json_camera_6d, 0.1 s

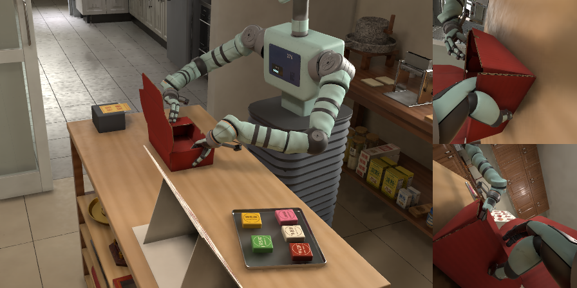R -175 -85 1895, -17 96 -21, 30 -16 -94, 50, tips 12 11 105, 17 76 105, 3 71 105. L -79 70 1743, -44 89 14, 55 39 -74, 3, tips 7 -33 103, 14 -48 102, 3 -50 103. Base. Camera 877, 5 -89 -46
{"right": {"position": [-0.175, -0.085, 1.895], "rotation": [0.939, 0.224, 0.261, 0.299, -0.157, -0.941], "gripper": 0.050, "thumb": [0.012, 0.011, 0.105], "index": [0.017, 0.076, 0.105], "middle": [0.003, 0.071, 0.105]}, "left": {"position": [-0.079, 0.070, 1.743], "rotation": [0.709, 0.254, 0.657, 0.548, 0.388, -0.741], "gripper": 0.003, "thumb": [0.007, -0.033, 0.103], "index": [0.014, -0.048, 0.102], "middle": [0.003, -0.050, 0.103]}, "base": [0.000, 0.000, 0.000]}

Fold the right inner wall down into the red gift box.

{"right": {"position": [-0.177, -0.074, 1.901], "rotation": [0.921, 0.230, 0.313, 0.325, -0.014, -0.946], "gripper": 0.039, "thumb": [0.013, 0.019, 0.104], "index": [0.017, 0.071, 0.105], "middle": [0.003, 0.069, 0.105]}, "left": {"position": [-0.080, 0.079, 1.747], "rotation": [0.706, 0.264, 0.657, 0.545, 0.390, -0.742], "gripper": 0.000, "thumb": [0.017, -0.065, 0.084], "index": [0.016, -0.035, 0.097], "middle": [0.004, -0.043, 0.100]}, "base": [0.000, 0.000, 0.000]}
